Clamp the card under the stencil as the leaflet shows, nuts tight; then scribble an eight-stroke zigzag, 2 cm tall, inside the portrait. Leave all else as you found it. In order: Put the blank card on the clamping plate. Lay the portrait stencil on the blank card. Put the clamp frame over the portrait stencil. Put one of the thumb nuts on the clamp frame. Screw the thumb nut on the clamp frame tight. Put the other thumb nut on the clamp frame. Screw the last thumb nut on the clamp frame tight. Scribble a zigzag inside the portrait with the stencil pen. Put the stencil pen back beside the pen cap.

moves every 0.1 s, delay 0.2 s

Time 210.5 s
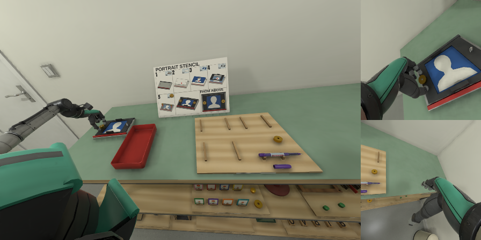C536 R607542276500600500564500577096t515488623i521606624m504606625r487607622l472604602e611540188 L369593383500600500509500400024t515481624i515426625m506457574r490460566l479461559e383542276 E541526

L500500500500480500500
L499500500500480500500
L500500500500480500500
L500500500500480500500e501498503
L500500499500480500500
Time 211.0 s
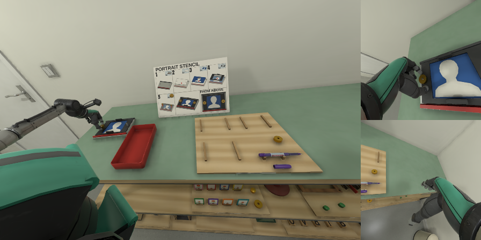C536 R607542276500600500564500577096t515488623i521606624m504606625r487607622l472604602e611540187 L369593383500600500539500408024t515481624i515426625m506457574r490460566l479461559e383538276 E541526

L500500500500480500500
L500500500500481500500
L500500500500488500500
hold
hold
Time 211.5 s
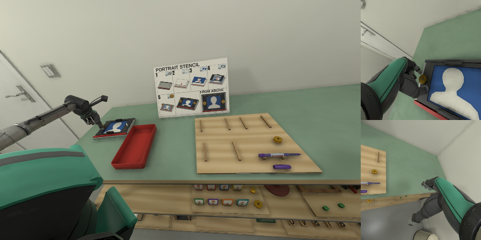C536 R608543276500600500564500577096t515488623i521606624m504606625r487607622l472604602e611540187 L369594384500600500566500424024t515481624i515426625m506457574r490460566l479461559e384537279 E541526

Lt500497500i500502500
Lt500495500i500504500
hold
Lt500496500i500504500
Lt500496500i500504500
Lt500496500i500504500
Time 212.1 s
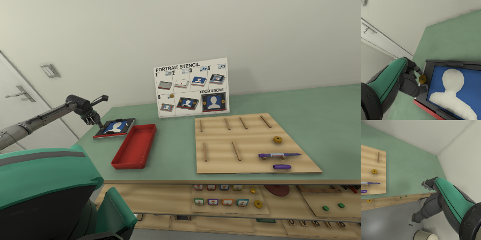C536 R607543276500600500564500577096t515488623i521606624m504606625r487607622l472604602e611540187 L369594383500600500566500425015t515474624i516431625m506457574r490460566l479461559e384537279 E541526

Lt500496500i500504500
Lt500496500i500504500
Lt500501500i500504500
Lt500499500i499500500
Lt500495499i500504499m500500499r500500499
Lt501489498i501508498m500500497r500500497l500500498
Lt501487497i502511497
Lm500500497r500500497l501500497
Lt501487497i501511497m500500497r500500497
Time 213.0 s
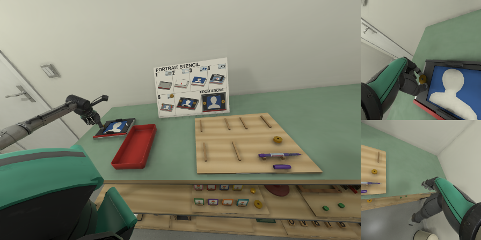C536 R607543276500600500564500577096t515488623i521606624m504606625r487607622l472604602e611540187 L369594383500600500566500425011t515471625i516435625m506457572r490460564l479460558e384537279 E541526

Lm500500497l501500498
Lm500500497r500500497l500500498
Lm500500497l500500498
hold
Lm500500497r500499497l500499498
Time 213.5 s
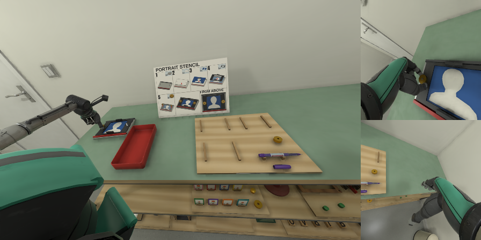C536 R607543276500600500564500577096t515488623i521606624m504606625r487607622l472604602e611540187 L369594383500600500566500424010t515471625i515435625m506457567r490460560l479460554e384537279 E541526

hold
hold
Lm500499498r499499498l500499498
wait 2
Lt501494498i501506498m500501502r500501502l500501502
Lt500504500i500496500m500501503r501501503
Lt500505500i500495500m500501504r501501504l501501503
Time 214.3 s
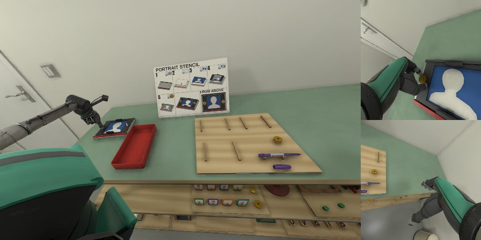C536 R607543276500600500564500577096t515488623i521606624m504606625r487607622l472604602e611540187 L369594383500600500566500424011t515471625i515435625m506456564r490459556l478459551e384537279 E541526

Li499496500m500500503l501500502
Lt501502500m500500503r500500502l501500502
Lt502501500r500500502l500500502
Lt502499500i500501500m500500502
Lt501494499i501506499
Lt500487498i501513498r500500501l500500501
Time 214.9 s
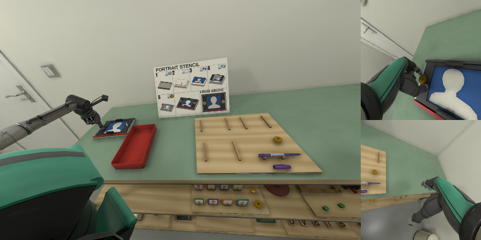C536 R607543276500600500564500577096t515488623i521606624m504606625r487607622l472604602e611540187 L369594383500600500566500425017t517476625i515430625m506457569r491460562l479460556e384537279 E541526

Lt500484497i502516497m500500501
Lt497486497i502514497
Lm500499501
Lt496486497i503514496m500499501r500500501
Lt496485497i504514496l501500501
Lt495484497i505514496
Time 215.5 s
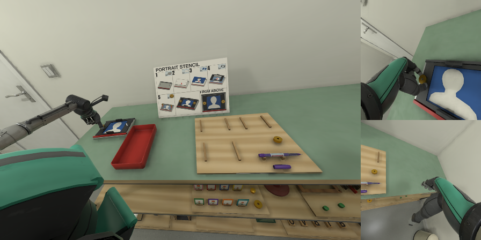C536 R607543276500600500564500577096t515488623i521606624m504606625r487607622l472604602e611540187 L369594384500600500566500425010t515471625i515435625m506457570r491460563l479460557e384537279 E541526

Lt496483497i505515496m500500501
Lt497482497i504516496
Lt499482497i502516496
Li500516495
Lt495497499i504503499
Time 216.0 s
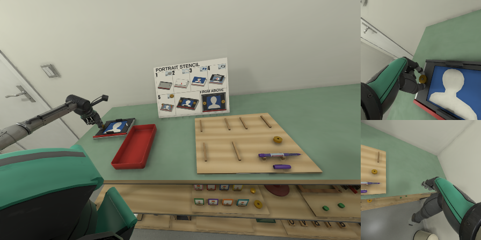C536 R607543276500600500564500577096t515488623i521606624m504606625r487607622l472604602e611540187 L369594383500600500566500425005t505467625i526438626m506456571r491460564l479460558e384537279 E541526

Lt494500499i505500499
Lt494502500i504499500
Lt500505500i499496500
Lt508508500i492492500
Lt515508500i485492500
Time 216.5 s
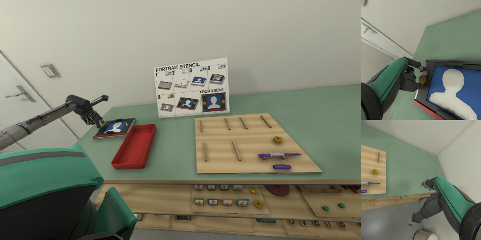C536 R607543276500600500564500577096t515488623i521606624m504606625r487607622l472604602e611540187 L369594383500600500566500425006t498468625i532438625m506456572r491460564l479460558e384537279 E541526

Lt516506500i486494500
Lt511500500i491501500
Lt505491498i497510498
Lt502485497i501516497
Lt497485497i502515497
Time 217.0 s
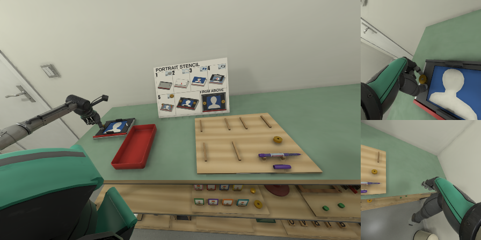C536 R607543276500600500564500577096t515488623i521606624m504606625r487607622l472604602e611540187 L369594383500600500566500425013t516473625i515433625m506456572r491460564l479460558e384537279 E541526

hold
Lt497486496i503513496
Lt496485496i504513496
Lt496484496i505514495
Lt495483497i505514496
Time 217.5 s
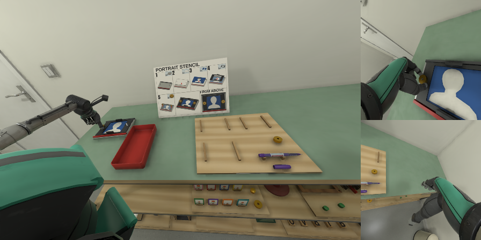C536 R607543276500600500564500577096t515488623i521606624m504606625r487607622l472604602e611540187 L369594383500600500566500425010t514471625i518436625m506456572r491460564l479460558e384537279 E541526

Lt495482497i504515496
Lt497483497i503514496
Lt499485497i501513496
Lt494499500i504501501
L501500500500500500500t494503500i504498500
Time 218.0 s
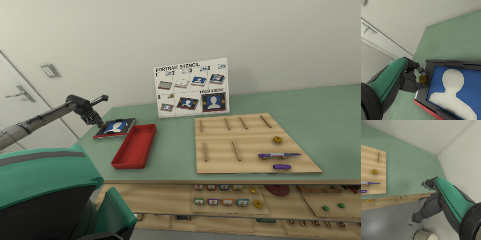C536 R607543276500600500564500577096t515488623i521606624m504606625r487607622l472604602e611540187 L368594383500600500566500425000t504463624i527441625m506456572r491460564l479460558e384537279 E541526

Lt494506500i504497500
Lt498506500i501496499
Lt505508500i495493500
Lt513509500i488492500
Lt517507500i485494500
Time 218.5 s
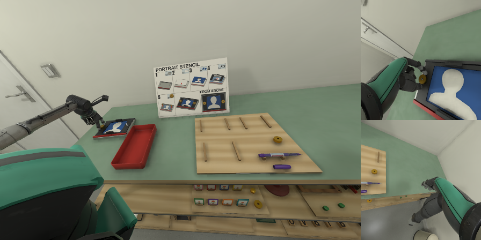C536 R607543276500600500564500577096t515488623i521606624m504606625r487607622l472604602e611540187 L369594383500600500566500425008t499469624i530436625m506456572r491460564l479460558e384537279 E541526

Lt513502500i489499500
Lt507494499i495506499
Lt502487498i500513498
Lt501484497i502515497
Lt498486497i502514497
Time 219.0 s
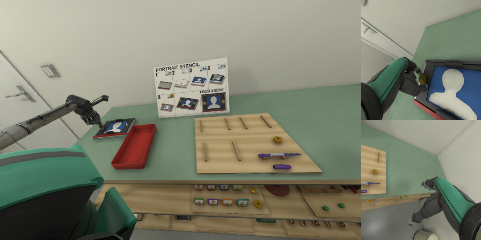C536 R607543276500600500564500577096t515488623i521606624m504606625r487607622l472604602e611540187 L369594383500600500566500425012t516473624i515434625m506456572r491460564l479460558e384537279 E541526

Lt497487497i502513497
Li504513496
Lt497486497i505514496
Lt497484497i505515496
Lt497483497i504516496
Li503515496
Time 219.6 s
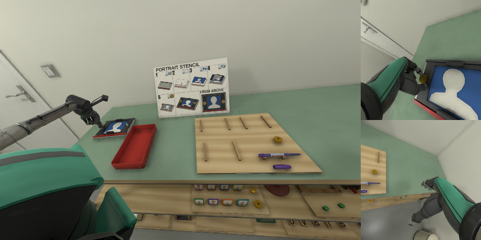C536 R607543276500600500564500577096t515488623i521606624m504606625r487607622l472604602e611540187 L368594383500600500566500425007t510469625i520437625m506456572r491460564l479460558e384537279 E541526

Lt500485498
Li500513496
Lt502492499i500508497
Lt498500500i502502499
Lt494506500i504497500
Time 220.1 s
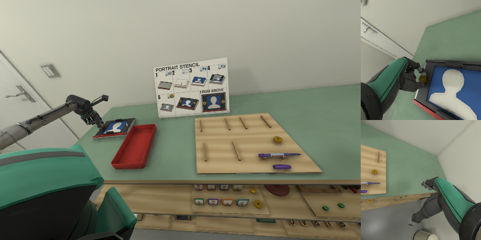C536 R607543276500600500564500577096t515488623i521606624m504606625r487607622l472604602e611540187 L368594383500600500566500425000t503461624i527442625m506456572r491460564l479460558e384537279 E541526

Lt496507500i503496500
Lt502509500i498493500
Lt510509500i490492500
Lt515508500i486493500
Lt499499500i501501500
